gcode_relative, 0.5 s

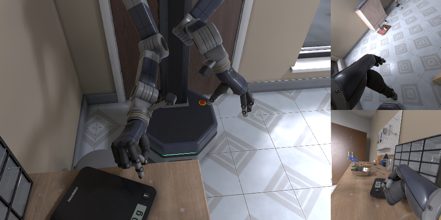R 817 -191 61, 80 14 -59, 56 -56 62, 0, tips 21 44 80, 18 46 124, 6 44 74, -10 40 66, -22 39 60. L 583 91 26, 4 -11 -99, -42 -91 8, 96, tips 15 12 123, 21 -106 124, 4 -106 125, -13 -107 122, -28 -104 102. Camera 1189 -152 681, -68 5 -73, 9 100 -1

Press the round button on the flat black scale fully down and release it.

T1 G91 G1 X1.1 Y0.3 Z0.4 A0.0 B-0.4 C0.7 S0.0
